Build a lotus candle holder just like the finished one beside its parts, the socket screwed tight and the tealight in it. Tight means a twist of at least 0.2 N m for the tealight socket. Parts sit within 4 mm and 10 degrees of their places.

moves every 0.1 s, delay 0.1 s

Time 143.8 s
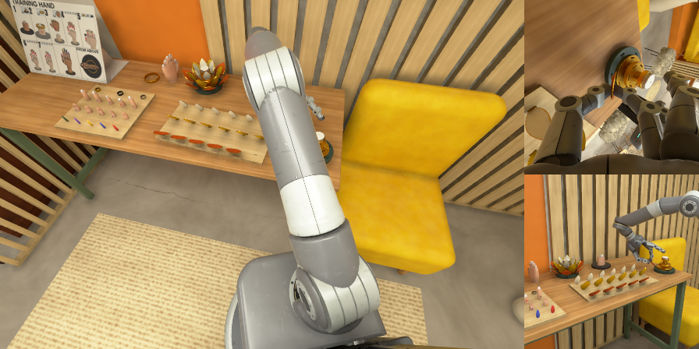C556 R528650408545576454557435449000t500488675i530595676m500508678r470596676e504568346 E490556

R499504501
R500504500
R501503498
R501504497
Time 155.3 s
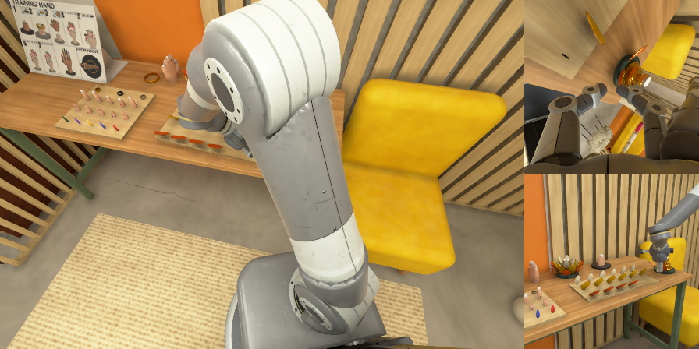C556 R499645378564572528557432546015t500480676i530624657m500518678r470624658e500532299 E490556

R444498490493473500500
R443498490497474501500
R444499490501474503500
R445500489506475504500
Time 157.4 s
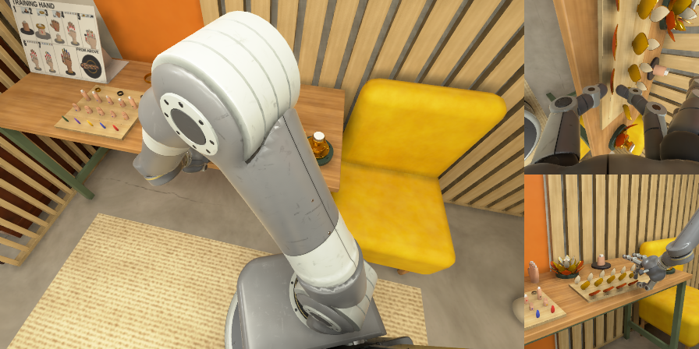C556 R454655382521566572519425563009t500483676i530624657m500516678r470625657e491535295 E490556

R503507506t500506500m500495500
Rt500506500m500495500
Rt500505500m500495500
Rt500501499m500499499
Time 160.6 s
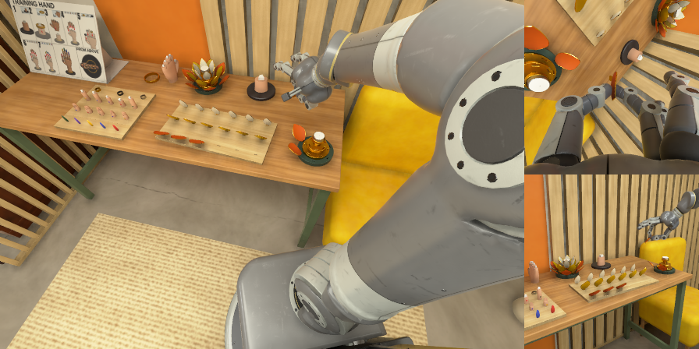C556 R530614403480574565453435560000t500490675i530595676m500509677r470594677e541522269 E490556

R540506483499491504500
R542508479499490505500
R538509479500491505500
R531510479500493505500e516503497
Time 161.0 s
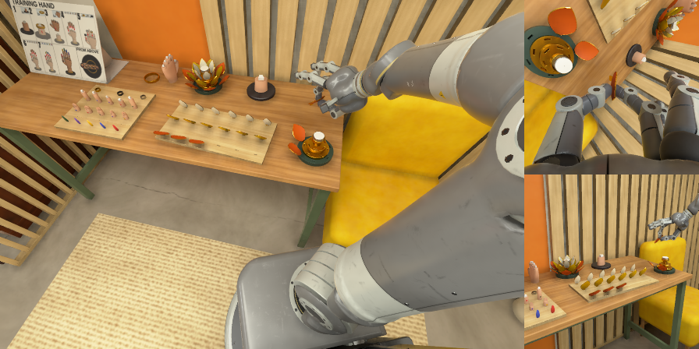C556 R547616394466572561450431553000t500490675i530595676m500509677r470594677e548522267 E490556

R528512479499493505500e520504497
R529517475499493505500e521504499
R529522471499494506500e526506496
R525527470499495506500e526507497
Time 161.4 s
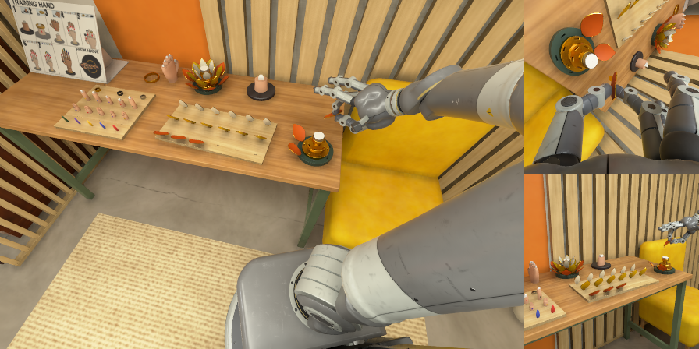C556 R559623383454568557451427548000t500490675i530595676m500509677r470594677e560525265 E490556

R518532474499496504500e520507502
R510535477499496503500e514505508
R506533482499497502500e507502514
R504528490499499501500e501500518
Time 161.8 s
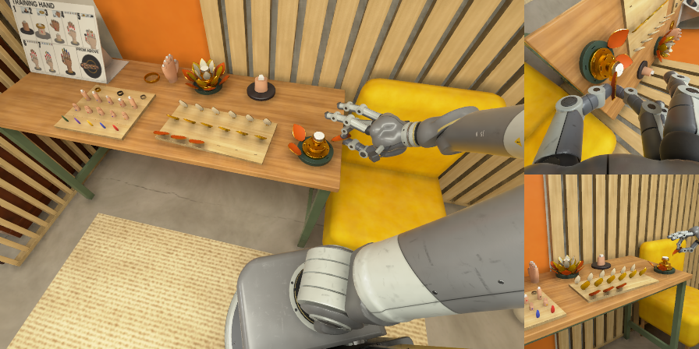C556 R565637372447565554453424545000t500490675i530595676m500509677r470594677e569528268 E490556

R501525495e497499520
R500524497500500500500e495499522
R499522498e493499524
R497520501e491499523
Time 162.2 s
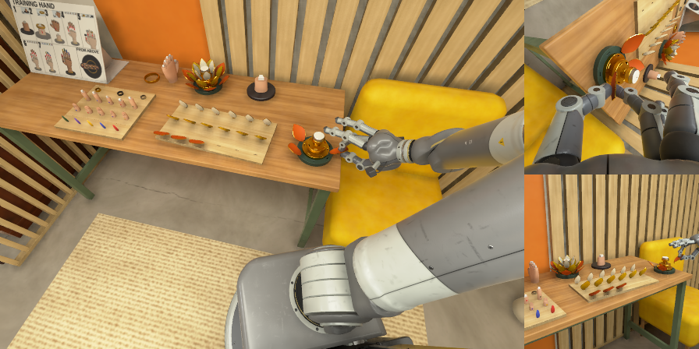C556 R565647371445564554454424545000t500490675i530595676m500509677r470594677e570529278 E490556

R497513501e491499516
hold
hold
R500501500
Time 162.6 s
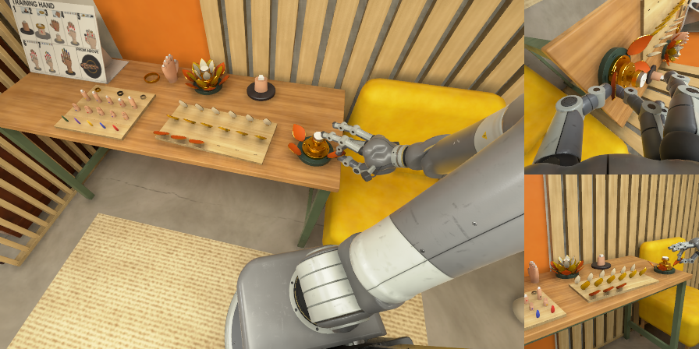C556 R564650371446565554454424545000t500490675i530595676m500509677r470594677e569529282 E490556

hold
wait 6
R501501500500499499500
hold
R500501500
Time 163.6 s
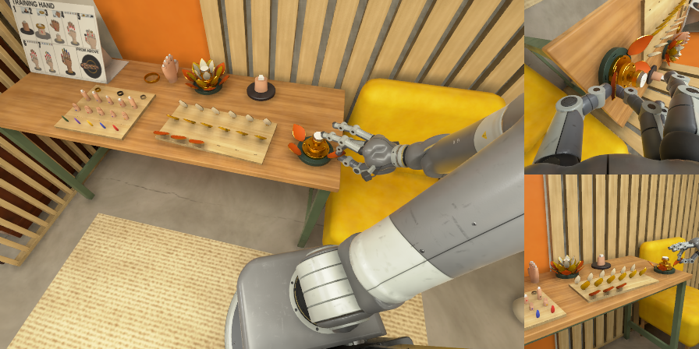C556 R564650371446566553452424545000t500490675i530595676m500509677r470594677e569529282 E490556

hold
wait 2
R500497500e497494499
R500489500e497486499
R500482500e496479499
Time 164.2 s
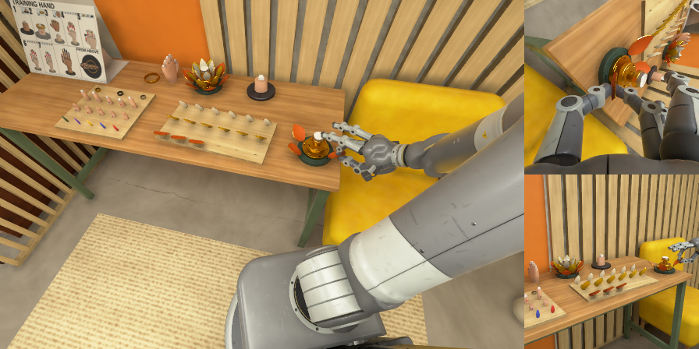C556 R564650371446566553452424545000t500490675i530595676m500509677r470594677e568528282 E490556

R500477500e494476498
R500475500e492476497
R500479500e494478498
R500482500e497479499
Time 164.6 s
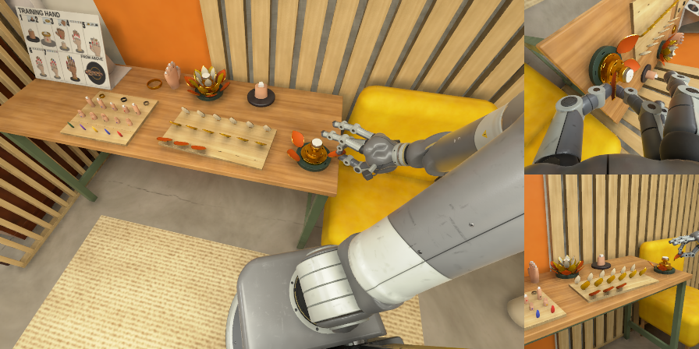C556 R564649371446566553452425545000t500490675i530595676m500509677r470594677e567527282 E490556

R500482500e498479499
R500481500e497478499
R500485500e500480500
R500492500e503485501
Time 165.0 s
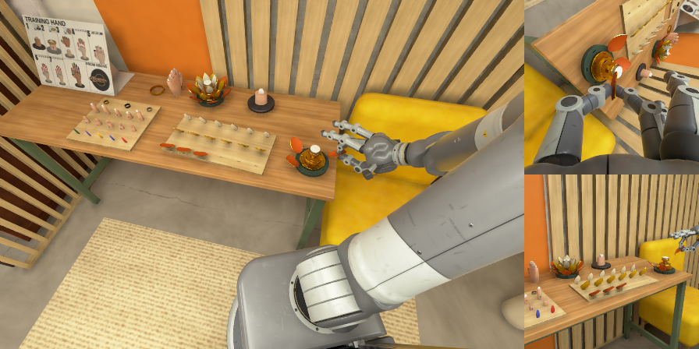C556 R564649371446566553452425545000t500490675i530595676m500509677r470594677e568528282 E490556

hold
hold
hold
hold
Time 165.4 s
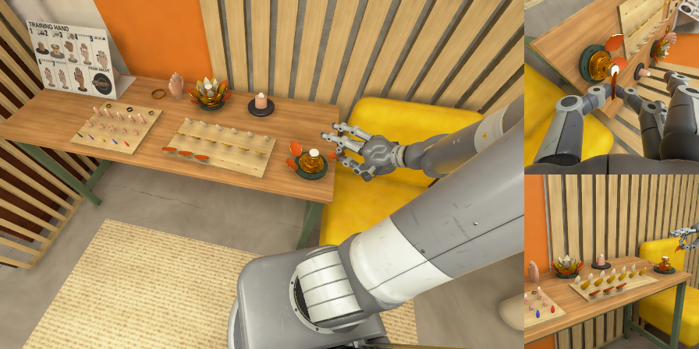C556 R564651371446566553452425545000t500490675i530595676m500509677r470594677e569529282 E490556

hold
R497490501
R494478501e477490489
R490470502e470488485
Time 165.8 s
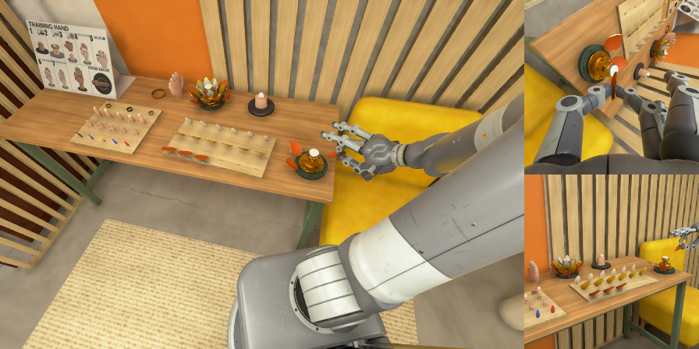C556 R563647371446566553453424545000t500490675i530595676m500509677r470594677e564527280 E490556

R489467502e466488487
R491473502e470491491
R494482502e479495494
R497491502e489498497
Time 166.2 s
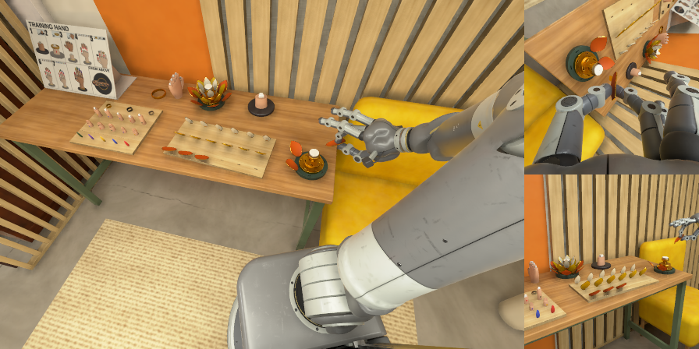C556 R560634372447566553452425546000t500490675i530595676m500509677r470594677e553524276 E490556

hold
R500501500
hold
hold
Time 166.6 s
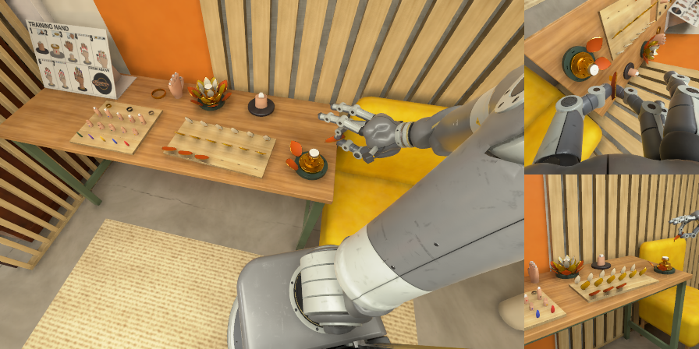C556 R559633372446566553452425545000t500490675i530595676m500509677r470594677e552524275 E490556

hold
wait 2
R500500500
hold
R500500500
